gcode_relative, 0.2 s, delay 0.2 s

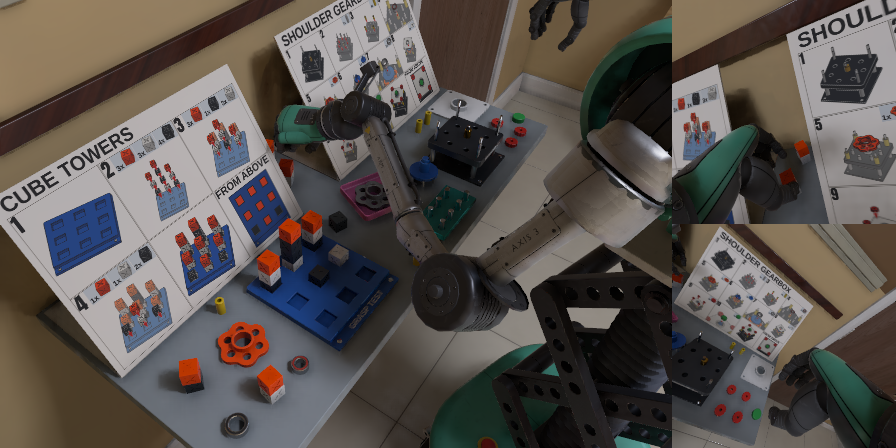R 430 -171 1034, 10 2 -100, 97 22 10, 40, tips 15 19 124, 21 74 125, 4 74 125, -12 75 122, -27 77 109. L 586 313 896, 40 -11 -91, -74 -63 -25, 23, tips 15 -21 124, 15 -74 126, 7 -44 74, -10 -40 66, -22 -39 59. Camera -134 738 1519, 57 -41 -71, -58 -82 1

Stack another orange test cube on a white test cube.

T1 G91 G1 X0.0 Y0.1 Z0.0 A0.0 B0.0 C0.0 S40.3
T2 G91 G1 X29.2 Y9.3 Z-9.4 A-0.1 B0.1 C1.0 S24.6
